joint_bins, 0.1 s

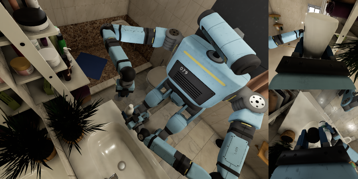R joints 81 44 -80 119 -94 96 -161, 489 -183 259, 0 0 -100, -82 57 0, 33. L joints 68 23 -103 97 -149 -22 -146, 493 -107 152, -4 -100 0, 100 -4 0, 49. Torso joints 380. Camera 794 94 897, -48 -34 -81, -77 61 21

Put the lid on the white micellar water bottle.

131 123 129 126 131 131 128 63 128 128 128 128 128 128 128 106 128
